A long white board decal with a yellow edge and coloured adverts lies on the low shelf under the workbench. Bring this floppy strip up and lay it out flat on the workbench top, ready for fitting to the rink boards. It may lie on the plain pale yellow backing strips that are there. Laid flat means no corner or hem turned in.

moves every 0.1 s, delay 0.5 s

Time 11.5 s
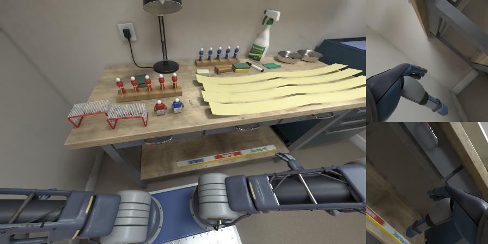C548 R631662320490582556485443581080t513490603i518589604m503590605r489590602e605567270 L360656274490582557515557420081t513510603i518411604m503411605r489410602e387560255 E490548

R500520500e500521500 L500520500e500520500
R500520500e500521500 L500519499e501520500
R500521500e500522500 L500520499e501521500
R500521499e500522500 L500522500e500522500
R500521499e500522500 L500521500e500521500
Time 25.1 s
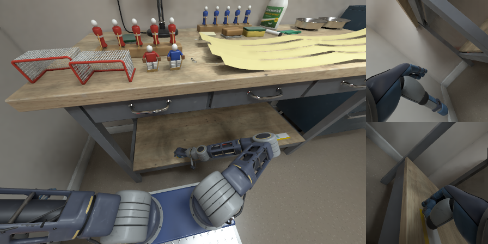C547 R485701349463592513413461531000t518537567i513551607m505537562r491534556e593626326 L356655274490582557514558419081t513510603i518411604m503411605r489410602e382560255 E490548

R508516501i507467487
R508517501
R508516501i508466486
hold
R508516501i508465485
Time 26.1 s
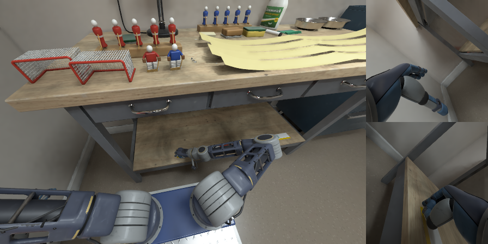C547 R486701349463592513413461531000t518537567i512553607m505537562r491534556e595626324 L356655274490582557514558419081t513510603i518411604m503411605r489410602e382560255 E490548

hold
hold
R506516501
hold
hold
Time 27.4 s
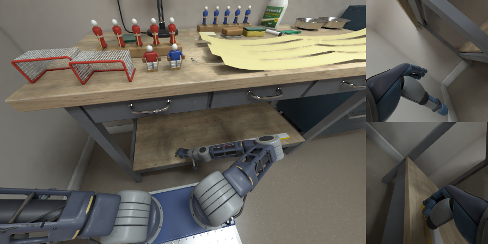C547 R487701349463592513413461531000t518537567i512556608m505537562r491534556e596626323 L356655274490582557514558419081t513510603i518411604m503411605r489410602e382560255 E490548

R508517500
hold
R508516501
hold
R508516501
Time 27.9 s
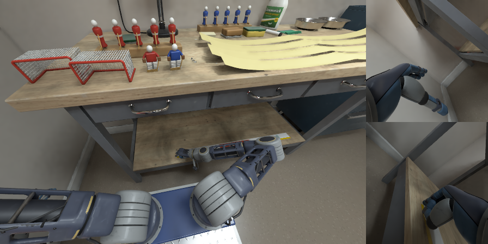C547 R488701348463592514413461531000t518537567i512557608m505537562r491534556e596626322 L356655274490582557514558419081t513510603i518411604m503411605r489410602e382560255 E490548

hold
R508517501
R508517501
R508516501
R508516501
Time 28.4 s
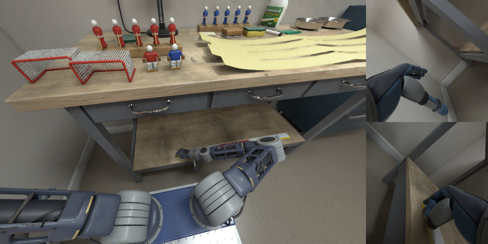C547 R489702348463592513413461530000t518537567i511560608m505537562r491534556e597626321 L356655274490582557514558419081t513510603i518411604m503411605r489410602e382560255 E490548

R508516501
R508517501
R508516501
R509516501
hold
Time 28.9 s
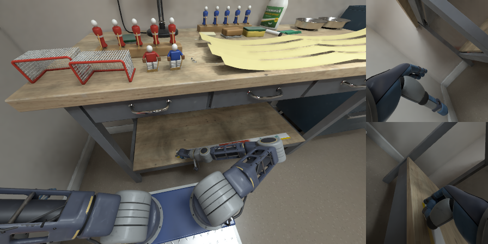C547 R489702348463592514413460530000t518537567i511562608m505537562r491534556e597627321 L356655274490582557514558419081t513510603i518411604m503411605r489410602e382560255 E490548

R508516501
hold
hold
hold
R507516502 L505501501501502500500t500496501i500505501m500505500r500505500
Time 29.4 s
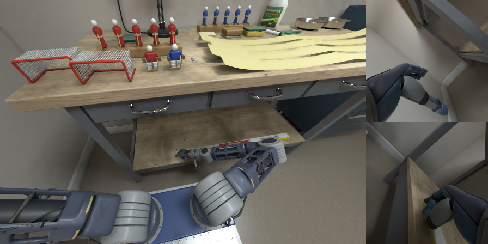C547 R490702348463592513413460530001t518537567i511565608m505537563r491534556e598627320 L356655274490582557514558419081t513510603i518411604m503411605r489410602e382560255 E490548

L511503502502505500500
L518506505503509500500i500506501m500505500r500505500
L523508508504512500500t500494500i500505500m500505500r500505500
L529510511505514499500t500494500i500505500m500505500r500505500
L535512514505517498500t500495500i500504500m500505500r500505500
L538514516506518499500t500495500i500504500m500505500r500505500
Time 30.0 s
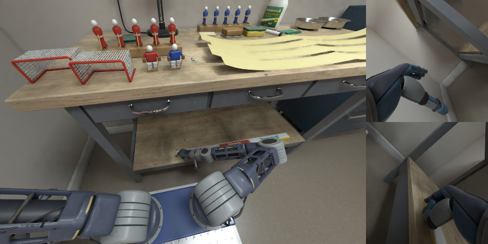C547 R490702347463592514413460530001t518537567i511566608m505537563r491534556e598627319 L358656274492581558512559420080t513507604i518415605m503414605r490414602e382561254 E490548

L539514518506518499500t500494500i500504500m500505500r500505500
L541513519506518498500i500504500m500505500r500505500
L541513521506519498500t500495500i500504500m500505500r500505500
L542514522506518499500t500495500i500504500m500505500r500505500
L543514523506518499500t500495500i500504500m500505500r500505500
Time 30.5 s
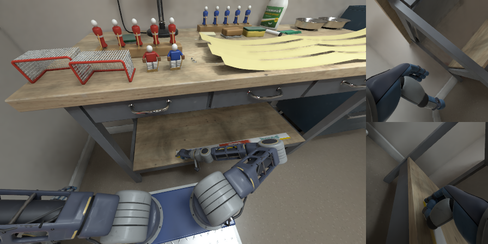C547 R490702347463592514413460530001t518537567i511566608m505537563r491534556e598627319 L377663282513575565489567426064t513499604i518423605m503422605r490422602e377568256 E490548

L544514524505517499500t500495500i500505500m500505500r500505500
L544514525505516498500t500496500i500504500m500505500r500505500
L544514526505513498500t500496500i500505500m500505500r500505500
L545514527504509498500t500496500i500505500m500505500r500505500
L545514528503507497500t500496500i500505500m500505500r500505500
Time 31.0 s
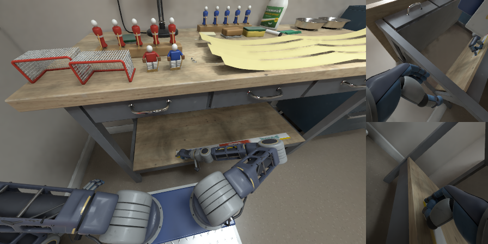C547 R490702347463592514413460530001t518537567i511566608m505537563r491534556e598627319 L398669292534567565470574440051t513492604i518429605m503429605r490429602e372578265 E490548

L544514529502507497500t500496500i500505500m500505500r500505500
L543513531503507498500t500496500i500505500m500505500r500505500
L542512532503506498500t500496500i500506500m500505500r500505500
L542511534502501498500t500496500i500506500m500505500r500505500
L540509535501496499500t500496500i500506500m500505500r500505500
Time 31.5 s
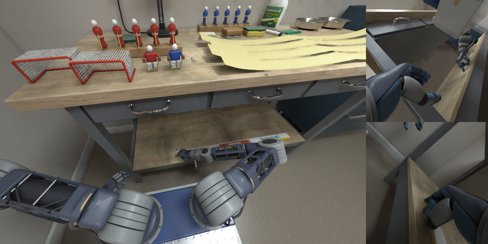C547 R490702347463592514413460530001t518537567i511566608m505537563r491534556e598627319 L423677307551560561461580454038t513486604i517436605m504436605r490436602e370591278 E490548

L533507532500493500500t500496500i500506500m500505500r500505500
L526505527500492500500t500496500i500506500m500505500r500505500
Ri510451483 L519504521500493500500t500495500i500506500m500505500r500505500
L513502516500495500500t500495500i500506500m500505500r500505500
L507501509t500495500i500506500m500505500r500505500
